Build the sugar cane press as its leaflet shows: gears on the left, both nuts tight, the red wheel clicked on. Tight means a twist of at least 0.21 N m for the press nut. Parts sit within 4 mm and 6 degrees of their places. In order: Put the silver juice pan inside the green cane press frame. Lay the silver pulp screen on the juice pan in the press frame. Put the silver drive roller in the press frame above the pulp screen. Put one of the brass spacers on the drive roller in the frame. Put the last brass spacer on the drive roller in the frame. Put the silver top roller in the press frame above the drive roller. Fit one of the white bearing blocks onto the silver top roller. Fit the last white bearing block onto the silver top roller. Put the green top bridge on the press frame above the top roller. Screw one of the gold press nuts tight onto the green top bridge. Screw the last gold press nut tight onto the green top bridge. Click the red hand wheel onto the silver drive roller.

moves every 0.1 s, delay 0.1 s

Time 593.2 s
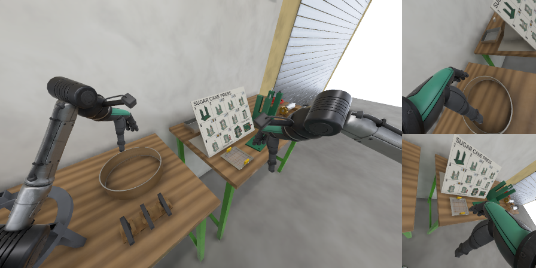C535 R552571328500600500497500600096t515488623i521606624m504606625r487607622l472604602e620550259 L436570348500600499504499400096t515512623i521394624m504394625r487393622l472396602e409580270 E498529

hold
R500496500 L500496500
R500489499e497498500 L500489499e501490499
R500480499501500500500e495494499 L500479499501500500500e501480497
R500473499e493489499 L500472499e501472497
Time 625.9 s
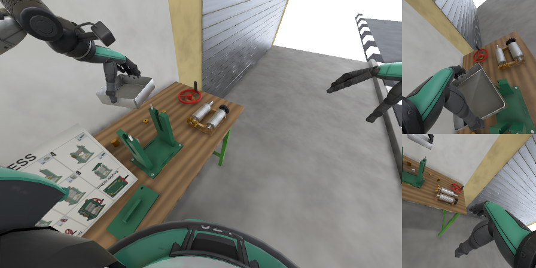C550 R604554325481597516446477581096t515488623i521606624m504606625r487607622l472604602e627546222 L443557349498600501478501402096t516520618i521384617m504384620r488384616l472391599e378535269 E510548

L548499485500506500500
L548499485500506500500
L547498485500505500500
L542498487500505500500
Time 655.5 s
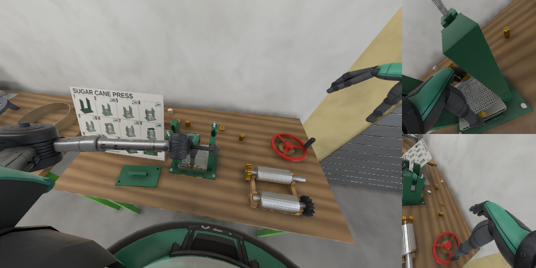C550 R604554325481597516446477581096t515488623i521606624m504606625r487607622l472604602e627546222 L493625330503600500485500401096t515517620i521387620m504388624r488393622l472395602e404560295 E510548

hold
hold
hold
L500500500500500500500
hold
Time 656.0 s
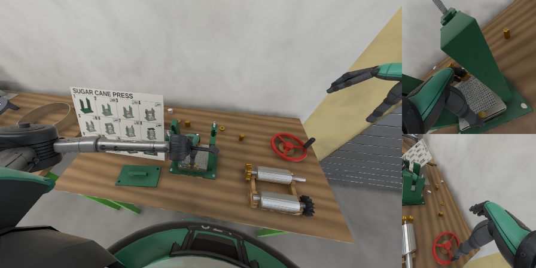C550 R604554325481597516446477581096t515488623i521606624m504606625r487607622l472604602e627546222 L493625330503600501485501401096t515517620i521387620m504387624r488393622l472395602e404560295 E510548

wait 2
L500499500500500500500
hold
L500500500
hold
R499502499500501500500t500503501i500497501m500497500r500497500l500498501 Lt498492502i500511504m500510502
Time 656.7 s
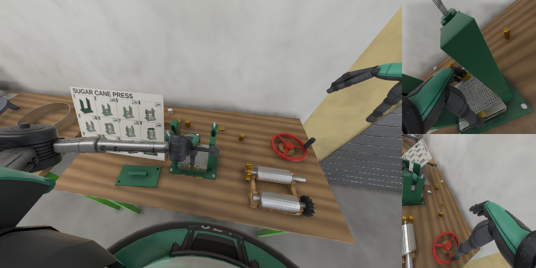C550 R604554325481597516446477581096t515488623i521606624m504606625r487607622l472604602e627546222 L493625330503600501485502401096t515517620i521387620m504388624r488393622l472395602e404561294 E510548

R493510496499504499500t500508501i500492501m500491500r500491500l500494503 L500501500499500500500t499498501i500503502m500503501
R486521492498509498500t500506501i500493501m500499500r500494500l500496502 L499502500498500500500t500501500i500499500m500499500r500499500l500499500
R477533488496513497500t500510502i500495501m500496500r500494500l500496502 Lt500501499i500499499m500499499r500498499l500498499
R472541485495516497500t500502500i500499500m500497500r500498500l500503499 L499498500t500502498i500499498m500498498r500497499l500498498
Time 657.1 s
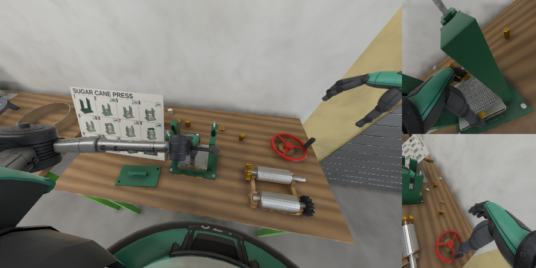C550 R600560323484598515453479586090t515495624i521598625m504602625r488600622l472600605e627545219 L493625330503600500485501401096t516519620i521385620m504386623r488393622l472395602e404561294 E510548

R470545483495518496500t500504500i500496500r500495500l500499501 L500486500t500502498i500499498m500498498r500497498l500496497
R469546483495519496500m500495500r500497500l500496502 L500472500t500505497i500494496m500493495r500493495l500491493
R469546482495519496500t500505500i500498500m500498500 L500456500t500510494i500489492m500492493r500484489l499486489
R468546482495519497500t500517501i500492501m500494500 L500446500t502510494i500491494m500493493r500486490e497479507
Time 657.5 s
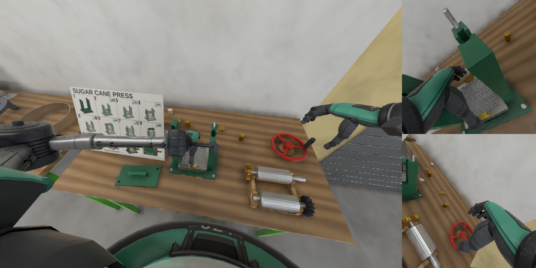C550 R588579316493599511475488596081t515499625i521594626m504596625r488595622l472598606e623554211 L493618330503600500485500401096t516523617i521381616m504381620r488388618l472391599e403559295 E510548

R469546483495519497500t500503500i500499500m500499500e497509499 L500440500t497506495i500496496m500494494e498476509
R469546484494519498500t500496499i500501499m500499500e496512507 L499439500t499503497r500496497l499496496e499476509
R471544485494518498500t500490499 L497439501499501501500m500498498l499497496
R475539487495516498500 L494440503500502501500
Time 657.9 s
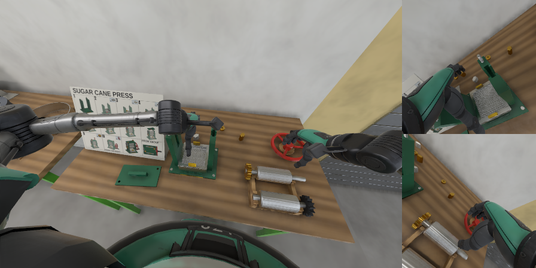C550 R576598309498600504501496600075t515503625i521593625m504594625r488595622l472596607e622558210 L493594330503600500485500401096t514532611i521375611m504374613r487375610l471381590e402550298 E510548

R482533491497511499500i500501500 L486447506500504501500
R490525495499506499500 L477455509500507501500
R496514497 L466464514500510501500
L457472518500512500500
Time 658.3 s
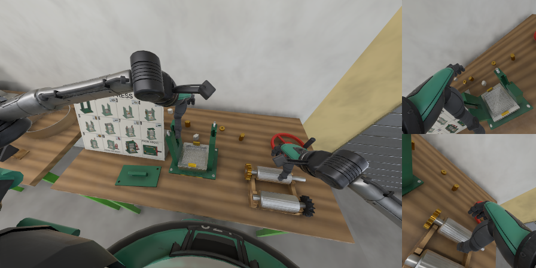C550 R570610306500600500515500599080t515499624i521595625m504594625r488595622l472596607e617569212 L486574333502600500478500402096t515532611i521375611m504374612r487374609l471381591e397541296 E510548

L450478522500514500500
L446482523500515500500
L445484524500516500500
L445484524500516500500
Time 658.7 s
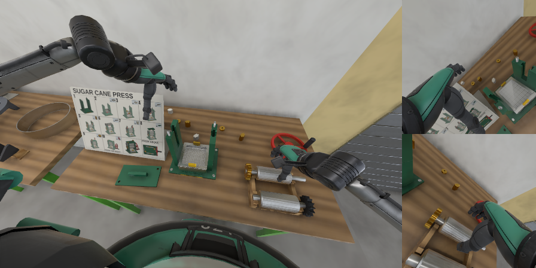C550 R570611306500600500515500599080t515499624i521594625m504594625r488595622l472596607e616569212 L466565342502600500459500409096t515532611i521375611m504374612r487374609l471381591e384535280 E510548

L446483524501516500500
L446484524501516501500
L446484523501515501500
L449485522500514501500
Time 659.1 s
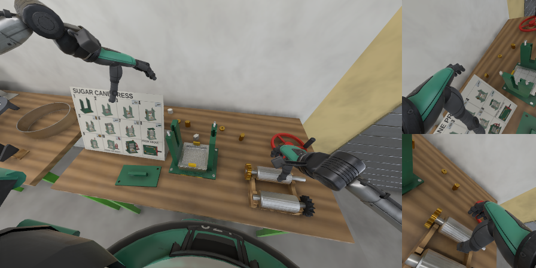C550 R570611306500600500515500599080t515499624i521594625m504594625r488595622l472596607e616569212 L444558351501600500440501420096t515532611i521375611m504374612r487374609l471381591e378531269 E510548

L458488518500512500500
L470491513501509500500
L484495507501505501500
hold
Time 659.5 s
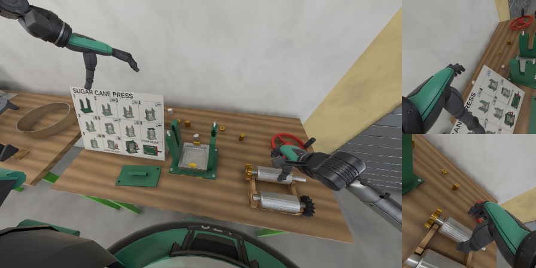C550 R570611306500600500515500599080t515499624i521594625m504594625r488595622l472596607e616569212 L428554358501600500429501430096t515532611i521375611m504374612r487374609l471381590e378530269 E510548

hold
R501502500
R502510500 L500500500
R502520500
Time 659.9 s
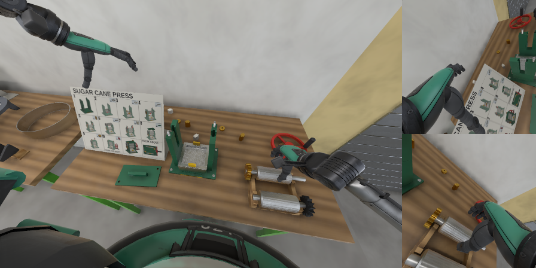C550 R571611306500600500515500599080t515499624i521594625m504594625r488595622l472596607e616569212 L428554358500600500428501431096t515532611i521375611m504374612r487374609l471381590e378531270 E510548

R502526499500501500500
R501527499
R500527499
R500526499
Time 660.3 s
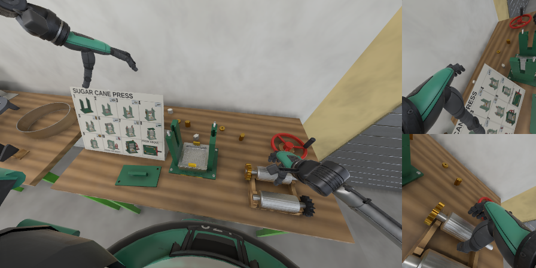C550 R571622306500600500516500599080t515499624i521594625m504594625r488595622l472596607e614572210 L428554358500600500428501430096t515532611i521375611m504374612r487374609l471381590e378530270 E510548

R500521499
R500515499
R500508500
hold
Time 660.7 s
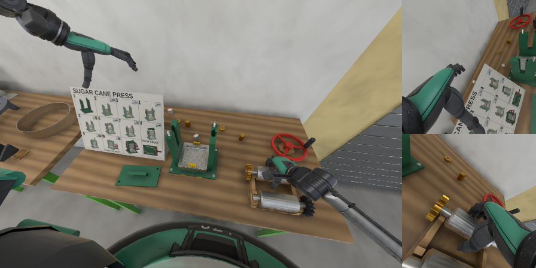C550 R571629306500600500516500599080t515499624i521594625m504594625r488595622l472596607e612574208 L428554358500600500428501430096t515532611i521375611m504374612r487374609l471381590e378530270 E510548

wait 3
Rt500503500i500496500m500497500r500497500
Rt500505500i500494500m500495500r500495500l501499501
Ri500494500m500495500r500495500
Rt500505500i500494500m500495500r500495500l500497501
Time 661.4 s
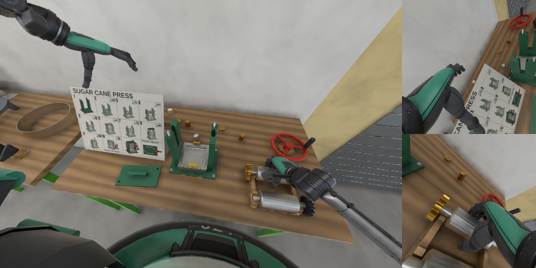C550 R571630306500600500516500599073t515502624i521590625m504591625r488592622l472595607e612575208 L428554358500600500428500430096t515532611i521375611m504374612r487374609l471380590e378531270 E510548

Rt500505500i500494500m500495500r500495500l500495502
Ri500494500m500495500r500495500l500494501
Rt500504500i500494500m500495500r500495500l500496500
Rt500504500i500495500m500495500r500495500l500497500
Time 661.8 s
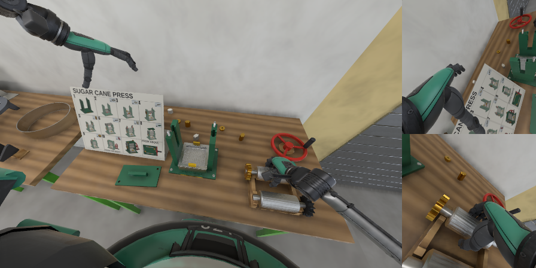C550 R571630306500600500516500599062t515507624i521583625m504585625r488586622l473587610e612575208 L428554358500600500428500430096t515532611i521375611m504374612r487374609l471380590e378531270 E510548

Rt500504500i500495500m500495500r500495500l499496500
Rt500504500i500499500m500495500r500495500l500495500
Rt500504500i500501500m500495500r500495500
Rt500504500i500501500m500499500r500495500l500496500
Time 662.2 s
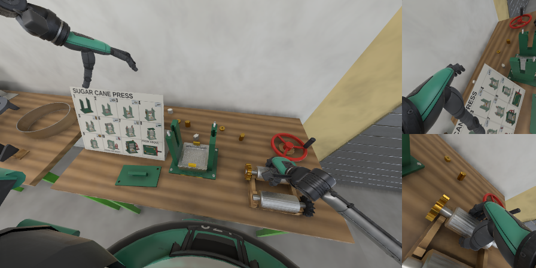C550 R571630306500600500516500599053t515512624i521580625m504580626r488580622l473581609e612575208 L428554358500600500428500430096t515532611i521375611m504374612r487374609l471380589e378530269 E510548

Rt500501500i500499500r500499500l500495500
Rt500512499i500493500m500497499r500498500
Rt501523496i500487498m500493498r500497499
Rt502531494i500484498m500490498r500496499
Rt502529493r500495499
Rt502531493i499484497m500489498
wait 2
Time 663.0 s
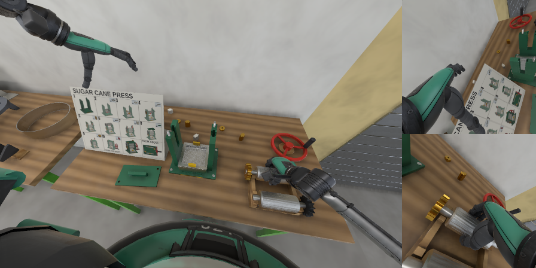C550 R571630306500600500516500599048t515515624i521578625m504578625r487579621l473578609e612575208 L428554358500600500428500430096t515532611i521375611m504374612r487374609l471380589e378530269 E510548

hold
R500498500
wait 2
R500495500
R500491499
R500485500
R499479501
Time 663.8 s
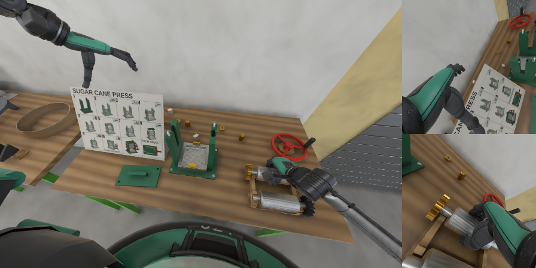C550 R571629305500600500516500599048t516515625i521578625m504578625r487579621l472577609e612574208 L428554358500600500428500430096t515532611i521375611m504374612r487374609l471380589e378530269 E510548

R499475501500500500500
R500471500
R500471500
R500475500
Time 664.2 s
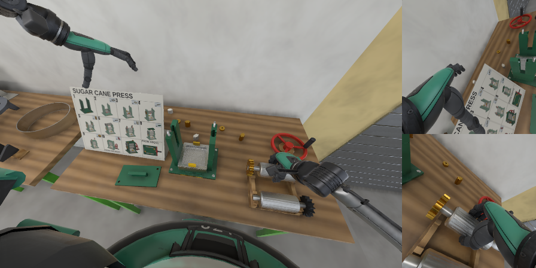C550 R571620306500600500516500599048t516514625i520578625m504578625r487578621l473577609e614572209 L428554358500600500428500430096t515532611i521375611m504374612r487374609l471380589e378530269 E510548

R500485500t500531492l500498500e505494504
Re503496502
hold
R499496499
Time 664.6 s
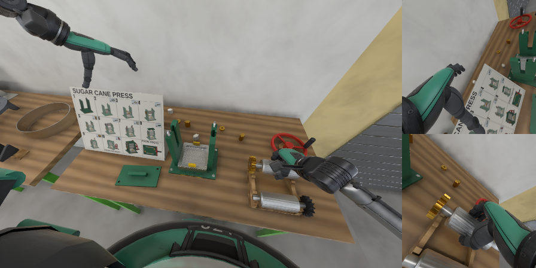C550 R571616306500600500516500599048t516515625i520578625m504578625r487578621l472576609e615570210 L428554358500600500428500430096t515532611i521375611m504374612r487374609l471380589e378531269 E510548

hold
R499494500t499531492
R499490500
R497482503
R494474507
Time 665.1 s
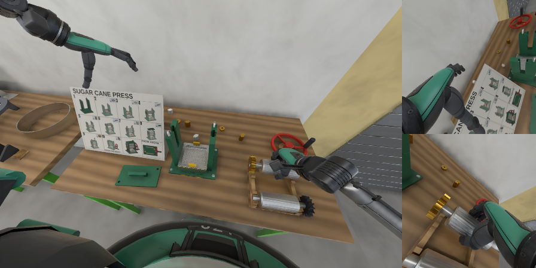C550 R571615306500600500516500599048t516515625i520578625m504578625r487578621l472576609e615570211 L428554358500600500428500430096t515532611i521375611m504374612r487374609l471380589e378530269 E510548

R489463513
R485452518
R482444521
R480441522t498531492r501496500
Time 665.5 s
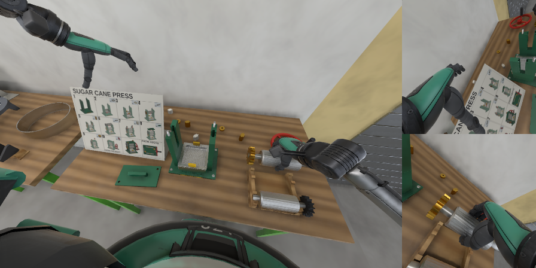C550 R567602310500600500516500599048t516515625i520578625m504578625r487578621l472576609e614574220 L428554358500600500428500430096t515532611i521375611m504374612r487374609l471380589e378531269 E510548

R480441522
R481441523
R480443522e486485563
R477446521e494469558
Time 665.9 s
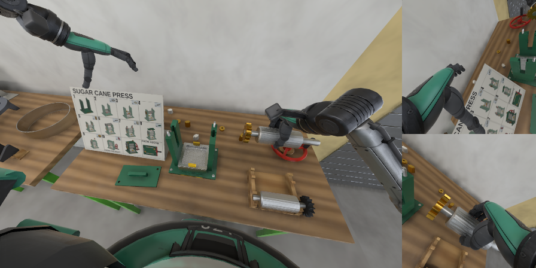C550 R560581319500600499516501599048t515514625i520578625m504578625r488578622l472576609e607577243 L428554358500600500428500430096t515532611i521375611m504374612r487374609l471380589e378530269 E510548

R473455519e497462551
R468467517e493465543
R467480513e490473534
R470488510e491479525
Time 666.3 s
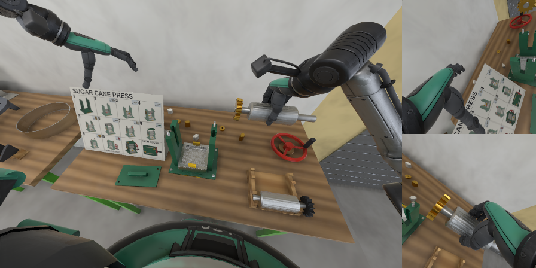C550 R550564327500600499516501599048t515514625i520578625m504578626r488578622l472576609e604564264 L428554358500600500428500430096t515532611i521375611m504374612r487374609l471380589e378531269 E510548

R469494507e491480521
R460495506e487475525
R449495503e480469530
R441495500e472465533
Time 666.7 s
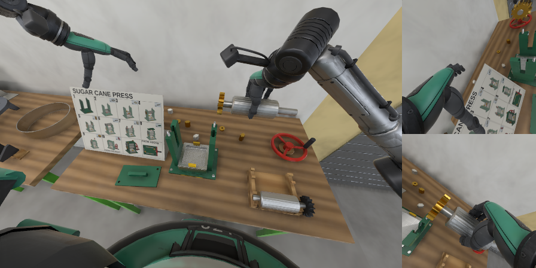C550 R536563331500600499516501599049t515514625i520578625m504578626r488578622l472577609e600555274 L428554358500600500428500430096t515532611i521375611m504374612r487374609l471380589e378530269 E510548

R438495497e468463531
R438495495e464461528
R441497494501500501500e462463523
R445500494e462467518
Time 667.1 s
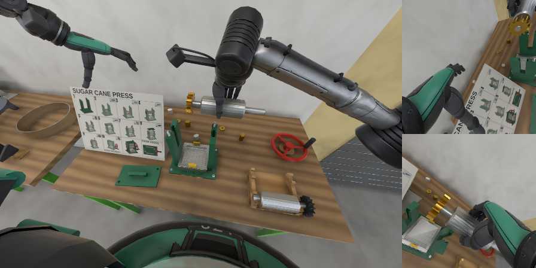C550 R512563331501600499516501599049t515514625i520578625m504578626r488578622l472576609e587541287 L428554358500600500428500430096t515532611i521375611m504374612r487374609l471380589e378530269 E510548

R455508495e468472512
R467517497e475481508
R481525498e486495504 Le500499500
R492530499e493509502
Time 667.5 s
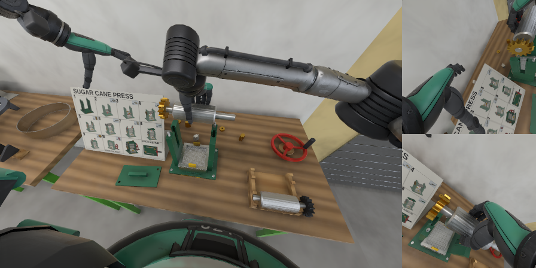C550 R493567329500600499516500599048t515514625i520578625m504578626r488578622l472576609e574530293 L428554358500600500428500430096t515532611i521375611m504374612r487374609l471380589e378531269 E510548

R498522499e499510500
R501511498e500507500
Re502500499
hold
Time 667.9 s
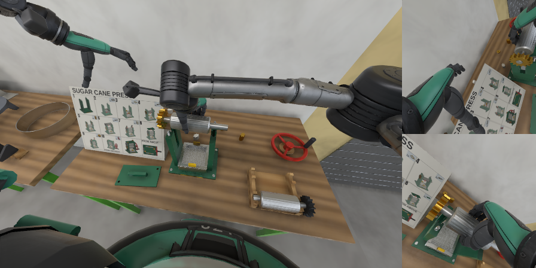C550 R491577329500600499516501599049t515514625i520578625m504578626r488578622l472576609e572532293 L428553358500600500428500430096t515532611i521375611m504374612r487374609l471380589e378530269 E510548

hold
hold
R501498499500499498500
R502499498500498497500
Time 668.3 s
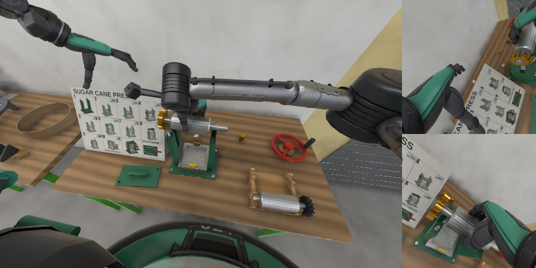C550 R491578329500600499516501599049t515514625i520578625m504578626r488578622l472576609e572533293 L428554358500600500428500430096t515532611i521375611m504374612r487374609l471380589e378530269 E510548

R501501498
R501502498
R500502499
R500502499
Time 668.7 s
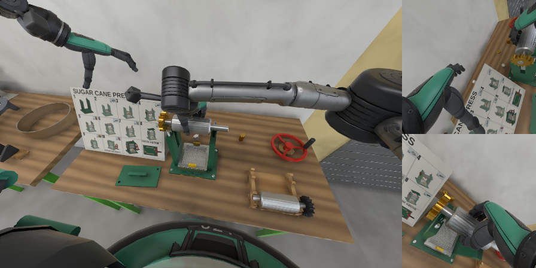C550 R491579329502600499514500599049t515514625i520578625m504578626r488578622l472576609e572533293 L428554358500600500428500430096t515532611i521375611m504374612r487374609l471380589e378530269 E510548

R500502499
R500502499
R500502499
R500502499
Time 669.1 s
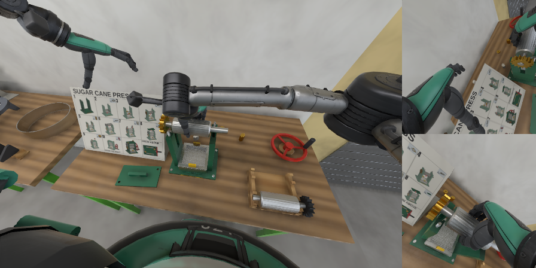C550 R491582329502600499514500599049t515514625i520578625m504578626r488578622l472576609e572535293 L428554358500600500428500430096t515532611i521375611m504374612r487374609l471380589e378530269 E510548

R500503499
R500503499
R500503499500500499500t500531492i501484497r500495499l499498500
R500502499
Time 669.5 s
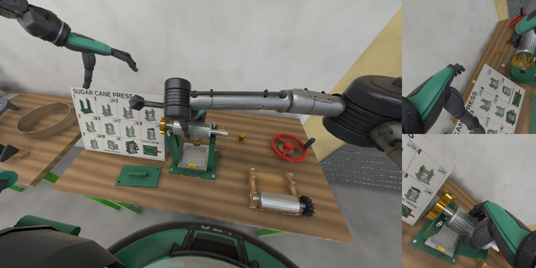C550 R491584329502600499514500599049t514514625i520578625m504578626r488579622l473576609e572536293 L428554358500600500428500430096t515532611i521375611m504374612r487374609l471380589e378530269 E510548

R500501499
hold
hold
R500496499
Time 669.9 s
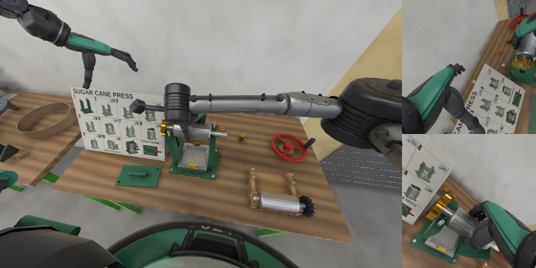C550 R491586329503600499514500599049t514514625i521577625m504578626r488578622l472576609e571537293 L428554358500600500428500430096t515532611i521375611m504374612r487374609l471380589e378530269 E510548

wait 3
R500507499t501532492m501490497r499496499
R500519499e500507500
R500530498e499512499
R500532499e498513499
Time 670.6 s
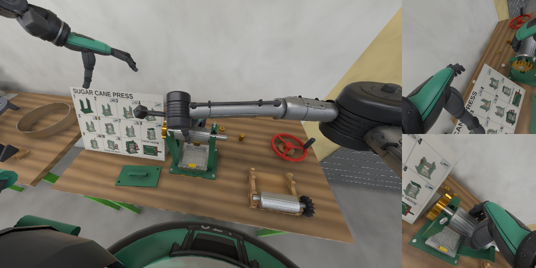C550 R491592329503600499515500599049t515514625i521577625m504578626r487578621l472576609e571538293 L428554358500600500428500430096t515532611i521375611m504374612r487374609l471380589e378530269 E510548

R500532499e498514498
R500532498e498515498
R500526498e498512498
R500519498e497508499
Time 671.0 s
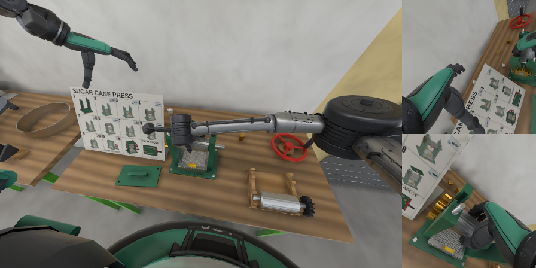C550 R491606329503600499515500599049t515514625i522577625m504578626r487578621l472576609e570544292 L428554358500600500428500430096t515532611i521375611m504374612r487374609l471380589e378530269 E510548

R499511498e498505499
R500506498e499504499
R499501498e499501500
hold
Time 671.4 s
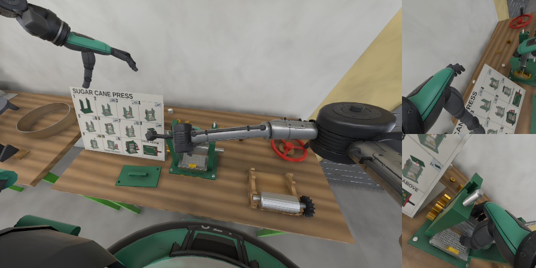C550 R491612329503600499515500599049t515514625i522577625m504578625r487578621l472576609e570548292 L428554358500600500428500430096t515532611i521375611m504374612r487374609l471380589e378530269 E510548

Rt501531492i499484497r501496500l501497500
hold
hold
R500496499500500500500
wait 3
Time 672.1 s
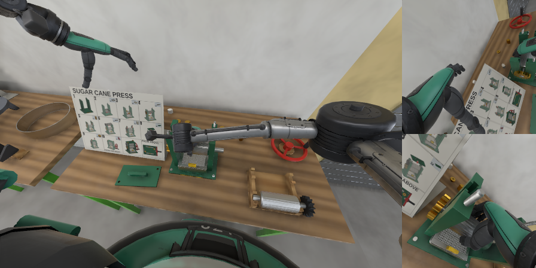C550 R491612329504600499515500599049t515514624i521578625m504578625r487578621l472576609e569547292 L428554358500600500428500430096t515532611i521375611m504374612r487374609l471380589e378530269 E510548

R500496499500500500500
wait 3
R500500499t501523495i500489498m500493498r500497500l501499500
Rt500507500i500497500m500498500r500499500l500499500
R500500498500500501500t500499500i500501500m500501500r500501500l500501500
Rt500499500i500501500m500502500r500502500l500502500
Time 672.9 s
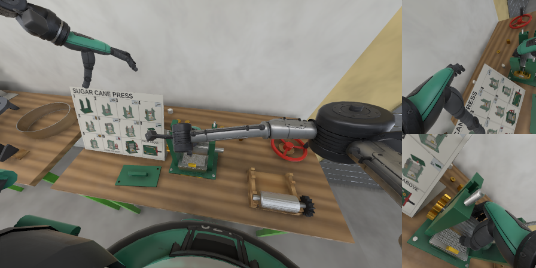C550 R491612329504600499514500599050t515513625i521578625m504578626r487579622l472576609e569547292 L428554358500600500428500430096t515532611i521375611m504374612r487374609l471380589e378530269 E510548

R500501498500500501500t500498500i500502500m500502500r500502500l500502500
Rt500498500i500502500m500502500r500503500l500503500
Rt500494500i500506500m500506500r500506500l500508500
Rt500490500i500512500m500510500r500511500l499514499
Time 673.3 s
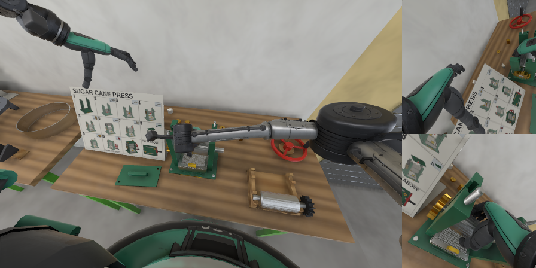C550 R491612329503600499514500599055t515511625i521581625m504581626r487582622l472579609e570548292 L428554358500600500428500430096t515532611i521375611m504374612r487374609l471380589e378530269 E510548

Ri500512500m500510500l501511499
Ri500506500m500506500l501505500
Rl501501500
Ri500498500l500501500
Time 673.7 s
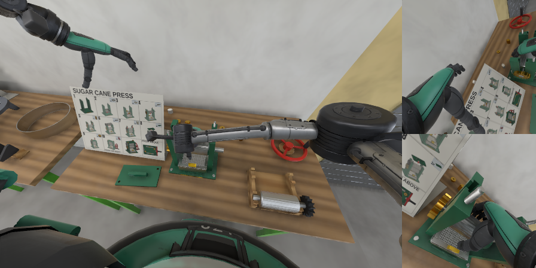C550 R491612329503600499514500599075t515502625i521593626m504591626r487592622l472592608e570548292 L428554358500600500428500430096t515532611i521375611m504374612r487374609l471380589e378530269 E510548

Rl500502499
R500499500t500501500
R500495500
R500484500
R500469501
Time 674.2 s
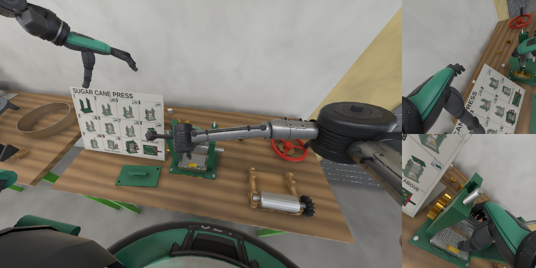C550 R491611329503600499514500599074t515502625i521591626m504591626r487592622l473590609e570547292 L428554358500600500428500430096t515532611i521375611m504374612r487374609l471380589e378530269 E510548

R500453501e505479503
R501442501e503471504
R504438502500499500500
R509443505500496500500
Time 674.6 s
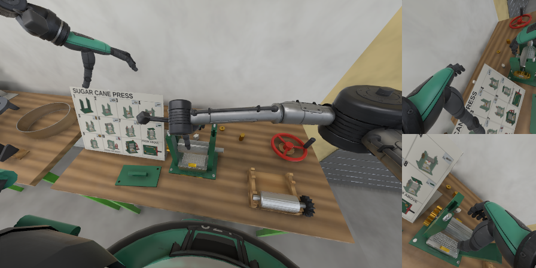C550 R492592329503600500514500599074t515502625i521591626m504592626r487592622l473590609e571540293 L428554358500600500428500430096t515532611i521375611m504374612r487374609l471380589e378530269 E510548

R518454509500492500500
R528466514499487500500
R540479520499481500500
R549488525500477500500
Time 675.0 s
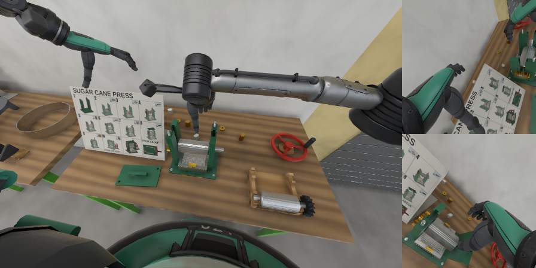C550 R500574333502600500500500600074t515502625i521591626m504592626r487592622l473590609e580532291 L428554358500600500428501430096t515532611i521375611m504374612r487374609l471380589e378530269 E510548

R556496528500474501500e555501468
R557499528500473501500
R553500526500475501500
R545501522500479500500
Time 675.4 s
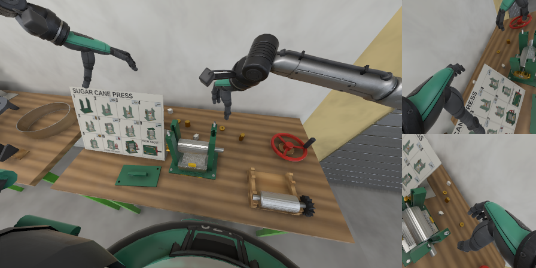C550 R521572344501600500465500594074t515502625i521591626m504592626r487592622l473590609e601532279 L428554358500600500428501430096t515532611i521375611m504374612r487374609l471380589e378530269 E510548

R535501517500484500500
R527504514500487500500
R526511513499487500500
R528522514499486500500
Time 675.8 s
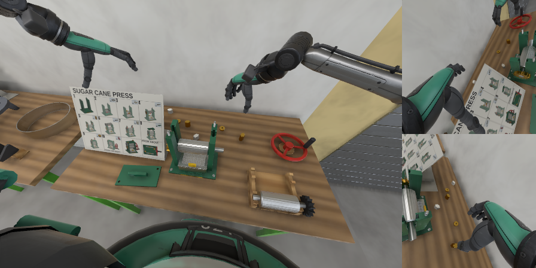C550 R535573350501600501445500583074t515502625i521591626m504592626r487592622l473590609e609534272 L428554358500600500428501430096t515532611i521375611m504374612r487374609l471380589e378530269 E510548

R527535513500487500500
R524547511500489500500
R523555510500490500500
R523559511500489500500e495522500
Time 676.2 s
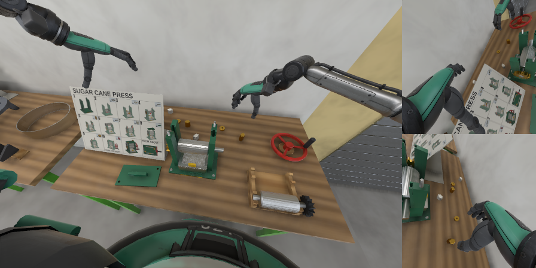C550 R545588355500600500431500573074t515502625i521591626m504592626r487592622l473590609e610540270 L428554358500600500428501430096t515532611i521375611m504374612r487374609l471380589e378530269 E510548

R522560511500489500500
R520557509500490500500
R515548506500493500500
R509536503501496500500
